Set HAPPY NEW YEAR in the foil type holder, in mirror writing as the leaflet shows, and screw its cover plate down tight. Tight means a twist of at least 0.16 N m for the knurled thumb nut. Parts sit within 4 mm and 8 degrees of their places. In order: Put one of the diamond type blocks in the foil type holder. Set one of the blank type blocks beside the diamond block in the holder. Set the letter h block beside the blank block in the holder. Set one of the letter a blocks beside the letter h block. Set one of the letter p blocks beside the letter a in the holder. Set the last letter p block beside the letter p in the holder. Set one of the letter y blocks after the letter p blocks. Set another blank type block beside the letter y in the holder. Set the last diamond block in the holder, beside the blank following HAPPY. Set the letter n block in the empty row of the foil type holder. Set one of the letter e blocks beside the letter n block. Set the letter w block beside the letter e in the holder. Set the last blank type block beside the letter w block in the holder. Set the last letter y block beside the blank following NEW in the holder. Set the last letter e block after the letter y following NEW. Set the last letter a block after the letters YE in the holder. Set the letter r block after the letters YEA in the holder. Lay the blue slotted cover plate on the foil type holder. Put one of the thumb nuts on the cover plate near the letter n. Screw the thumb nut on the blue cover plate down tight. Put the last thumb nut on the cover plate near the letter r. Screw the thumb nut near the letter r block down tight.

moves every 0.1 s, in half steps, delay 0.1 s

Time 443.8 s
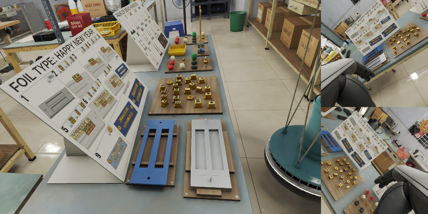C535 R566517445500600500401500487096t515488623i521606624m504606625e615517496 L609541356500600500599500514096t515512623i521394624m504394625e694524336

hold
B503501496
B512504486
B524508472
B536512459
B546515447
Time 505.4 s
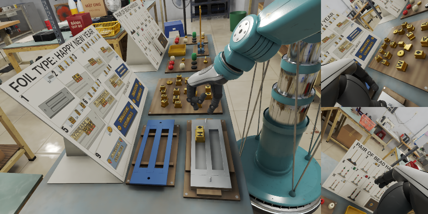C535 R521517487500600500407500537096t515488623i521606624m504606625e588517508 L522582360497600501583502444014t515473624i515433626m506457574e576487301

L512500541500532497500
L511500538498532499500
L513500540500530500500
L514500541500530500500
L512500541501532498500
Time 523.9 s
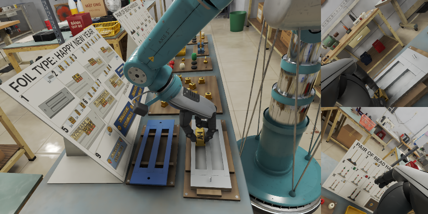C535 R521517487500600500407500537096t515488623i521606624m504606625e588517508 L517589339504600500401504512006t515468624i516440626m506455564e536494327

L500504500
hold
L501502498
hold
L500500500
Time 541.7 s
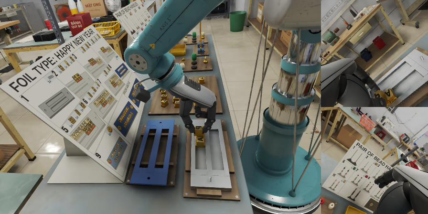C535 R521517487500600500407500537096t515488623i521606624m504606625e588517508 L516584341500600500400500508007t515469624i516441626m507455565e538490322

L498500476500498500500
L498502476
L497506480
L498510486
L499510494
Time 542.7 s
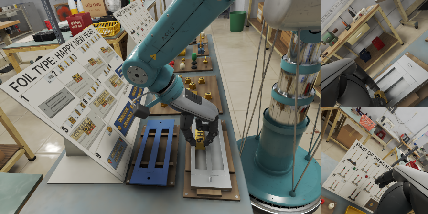C535 R521517487500600500407500537096t515488623i521606624m504606625e588517508 L516587334500600500400500507007t515469624i516441626m507455565e539491322

hold
L500500500
L500502500501500498500
L500502500502502497500
L499502502504502495500
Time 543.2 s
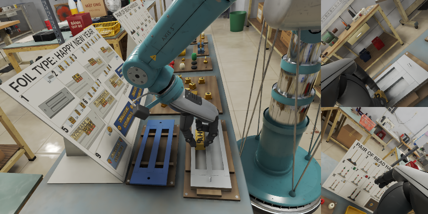C535 R521517487500600500407500537096t515488623i521606624m504606625e588517508 L516588334501600500400500507007t516469624i516441626m507455565e539492323

L499502502504500495500
L500500503
hold
L502500501
hold
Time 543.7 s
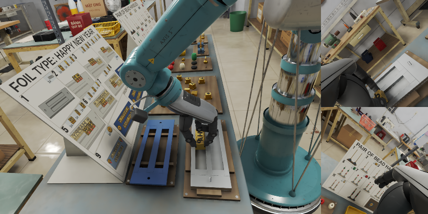C535 R521517487500600500407500537096t515488623i521606624m504606625e588517508 L516588335503600503400503508007t516469624i516441626m507455565e538493324

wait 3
L500502500
L499504502
L500504503
L502504501t500493499
L502506501
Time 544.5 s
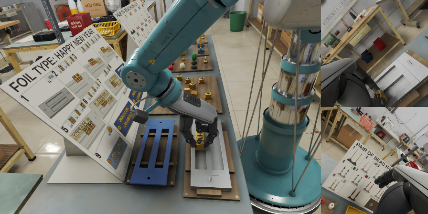C535 R521517487500600500407500537096t515488623i521606624m504606625e588517508 L516589335503600503400503508007t516469624i516441626m507455565e538493324

hold
L500504500
hold
L500500500
hold
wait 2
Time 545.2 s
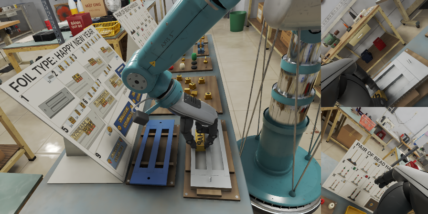C535 R521517487500600500407500537096t515488623i521606624m504606625e588517508 L516590335503600502400503508007t516470625i516441626m507455565e538494325

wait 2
Lt500493498
Lt500497499i500503499
Lt500501500i500499500
hold
Lt500502500i500498500
Lt500502500i500498500
Lt500504500i500497500
Lt500505500i499497500
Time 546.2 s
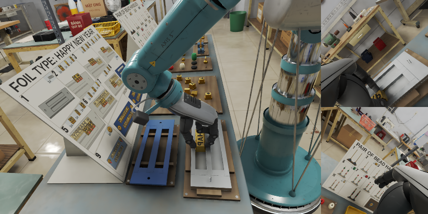C535 R521517487500600500407500537096t515488623i521606624m504606625e588517508 L516590335503600503400503508010t516472625i516439626m507455565e538494325

hold
Lt500502500i500498500m500500502
Lt500498500m500499503
Lt500497500i500499500m500501506
Lt500497500m500501505
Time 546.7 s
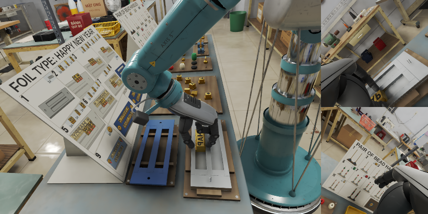C535 R521517487500600500407500537096t515488623i521606624m504606625e588517508 L516590335503600503400503508015t516475625i516435626m507455567e538494325

Lm500500503
Lt499498500m500500502
Lm500500502
L500498500t499498499
L502494501m500500502
L500490500
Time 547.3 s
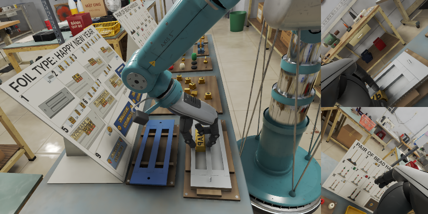C535 R521517487500600500407500537096t515488623i521606624m504606625e588517508 L516589335503600503400503508012t515472624i515434626m507456573e538493324

L500486500
L500482500
L500478500
L498476503
L496480509500496500500t500501501
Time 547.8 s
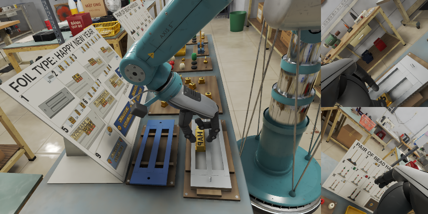C535 R521517487500600500407500537096t515488623i521606624m504606625e588517508 L516584335503600503400503508011t515472624i515434626m507456574e539490322

L492486517498490499500i500499500
L490492527498486499500t500501500
L482496537500482500500
L479498544500476500500
L478500549500472500500
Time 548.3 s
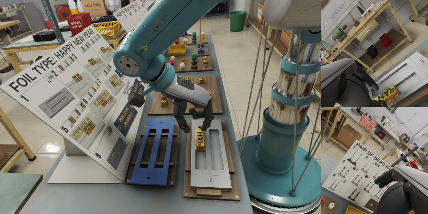C535 R521517487500600500407500537096t515488623i521606624m504606625e588517508 L513582342503600502400503496013t515473624i515434626m507456574e537491323

L479500552499472502500
L479500552497474500500
L481500556498474499500
L479500554500474500500
L479500552499472502500
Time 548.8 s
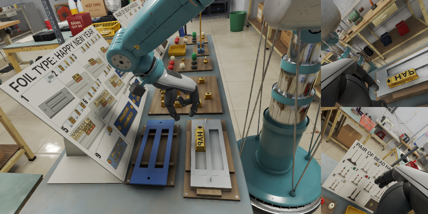C535 R521517487500600500407500537096t515488623i521606624m504606625e588517508 L508582356503600501404503471013t515473624i515434626m507456574e534494329

L479500552499472502500
L476500552499474502500
L476500552499474502500
L479500552500474500500
L482500551500472500500e490500517
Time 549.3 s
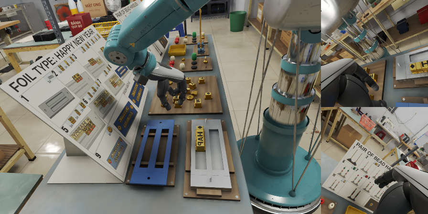C535 R521517487500600500407500537096t515488623i521606624m504606625e588517508 L502582370502600501414502448013t515473624i515434626m507456574e532497335

L480500553499472502500
L480498550500474503500
L481500548500474503500
L484504545500476500500
L484506538500478500500
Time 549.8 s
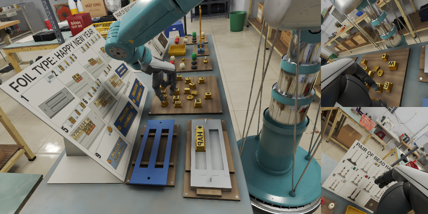C535 R521517487500600500407500537096t515488623i521606624m504606625e588517508 L497582383501600500430501429013t515473624i515434626m507456574e530498340

L486510529500484500500
L491518518499490502500
L494522511
L498522503502498501500
L500514500
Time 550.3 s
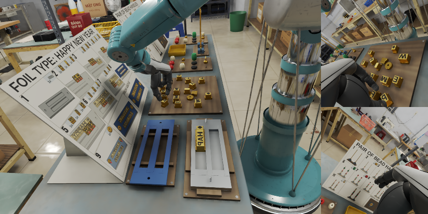C535 R521517487500600500407500537096t515488623i521606624m504606625e588517508 L494586389500600500438500422013t515473624i515434626m507456574e529501345

L501506498
hold
hold
L500504500
L500506497
L500510497
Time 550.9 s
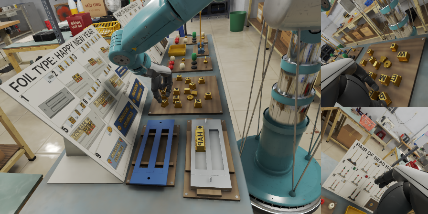C535 R521517487500600500407500537096t515488623i521606624m504606625e588517508 L494588389500600501438501422013t515473624i515434626m507456574e529502347

L500512497
L500512500
L500512500
L500510500
L500506500
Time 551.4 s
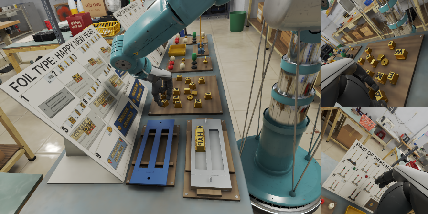C535 R521517487500600500407500537096t515488623i521606624m504606625e588517508 L494591388500600501438501422013t515473624i515434626m507456574e529504349

L500502500
hold
Lt500495500i500506499
hold
Li500506500
Lt500496500i500502500
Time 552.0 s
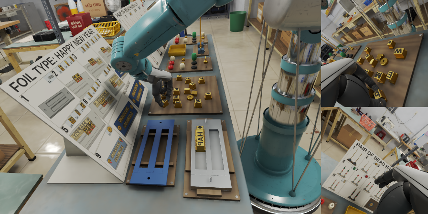C535 R521517487500600500407500537096t515488623i521606624m504606625e588517508 L494591388500600501438501422007t515469624i515438625m507456574e529504349

Lt500498499i500502499
Lt501494498i501505498m500500497
Lt501495498
Lt501494499i501506499m500500497
Lm500500497
Lm500500497
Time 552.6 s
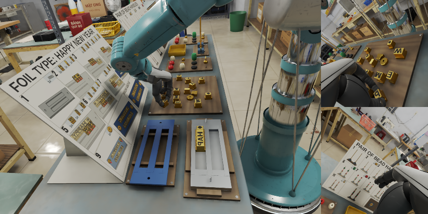C535 R521517487500600500407500537096t515488623i521606624m504606625e588517508 L494591388500600501438501422006t515468624i516439625m507456571e529504349

Li501506498m500500497
hold
Lm500500497
hold
hold
L500498500
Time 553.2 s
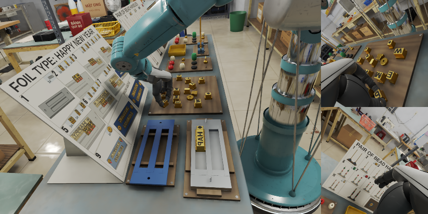C535 R521517487500600500407500537096t515488623i521606624m504606625e588517508 L494591388500600501438501422006t515468624i516439625m507456566e529504349

L500496500
L499492502
L499490502
L499490502
L500490500
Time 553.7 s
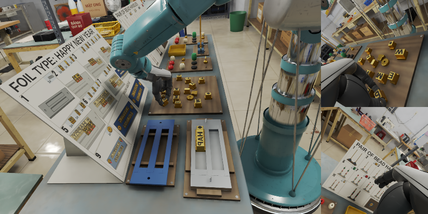C535 R521517487500600500407500537096t515488623i521606624m504606625e588517508 L494590388500600501438501422006t515468624i516440625m507456565e529503348

L500488500
L501488498
L502490501
L500492500
L500490500
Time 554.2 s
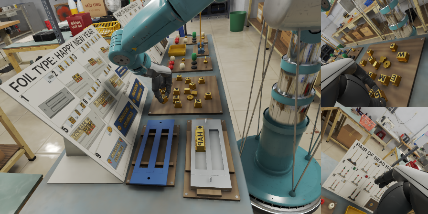C535 R521517487500600500407500537096t515488623i521606624m504606625e588517508 L494587389500600501438501422006t515468624i516440625m507456565e529502346

L501490498
L502490497500498500500
L502492494500496500500
L503494490500492500500
L504496488500490500500
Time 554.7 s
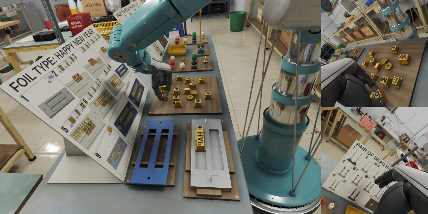C535 R521517487500600500407500537096t515488623i521606624m504606625e588517508 L494585388500600500439500421006t515468624i516440625m507456565e530500343

L506498489500488500500
L504500488500488500500
L503500490501488498500
L503500490500488500500
L504500488500488500500
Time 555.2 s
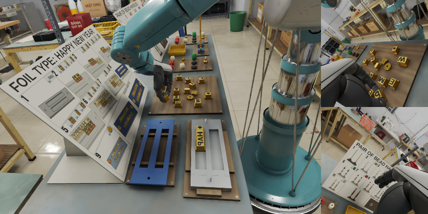C535 R521517487500600500407500537096t515488623i521606624m504606625e588517508 L495584384500600501449501414006t515468624i516440625m507456565e533499337

L505498486500488500500
L506498489500488500500e506488482
L504500488500488500500e506490482
L503500490500488500500
L504500488500488500500
